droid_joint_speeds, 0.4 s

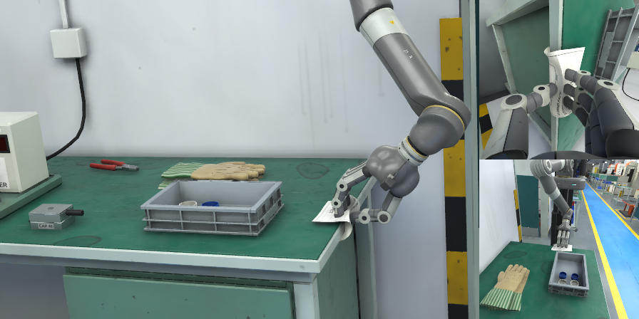R joints 17 91 19 130 33 -101 7, 442 58 827, 71 -2 -70, 70 -2 71, 9, tips 0 -15 173, 30 16 177, 0 17 176, -30 18 177. Torso joints 988. Camera 54 1615 1418, 36 -89 -27, -93 -35 -10

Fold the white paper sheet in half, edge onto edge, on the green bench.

[0.05, -0.01, 0.02, 0.09, 0.03, -0.10, 0.00, 0.98, 0.000, 0.004, 0.001, 0.000, -0.004, 0.001, 0.000, -0.004, 0.000, 0.000, -0.003, -0.001, -0.004]
